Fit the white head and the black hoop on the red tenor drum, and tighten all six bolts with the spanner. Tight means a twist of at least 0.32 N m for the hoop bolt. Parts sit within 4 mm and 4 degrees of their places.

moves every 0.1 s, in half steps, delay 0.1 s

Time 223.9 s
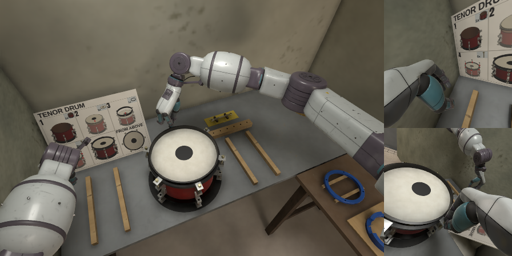C548 R473671402501600501438501422000t519547654i526562654m509554593e594620392 L378686344500600500595500470032t522468653i530416655m506416654e429618223

R501516503498580504500t503513497i500494498
R501516503499576502500i501494498m500500496
R501516503499574502500m500500497
R501516503501570503500m500500497e534502503
R499516502502568501500e520534496
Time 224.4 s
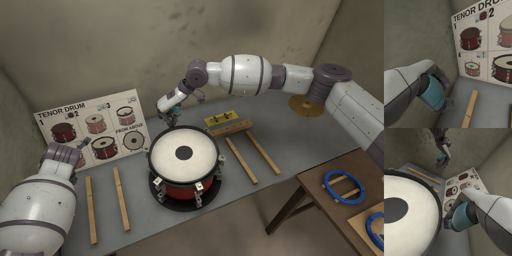C548 R474671403501600499400501492000t518549654i526562654m509554587e611614396 L378686344500600500595500470032t522468653i530416655m506416654e429618223

R499506502500550500500e508548493
R498492504500524500500
R501476512
R504460520t503503499i499503501m500500501
R505466518t503503499m500500503
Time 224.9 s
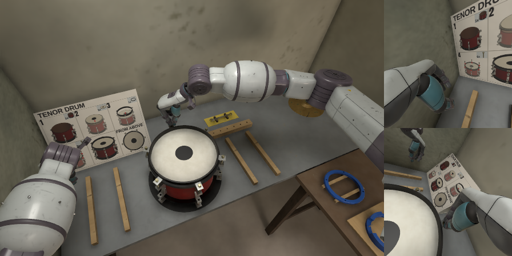C548 R474669404500600499404500526000t518549654i526562654m509554586e613620395 L378686344500600500595500470032t522468653i530416655m506416654e429617223

R503482508m500500505
Rm500500505
R500502500t502504499i500498500
hold
Rt503508498i501494498
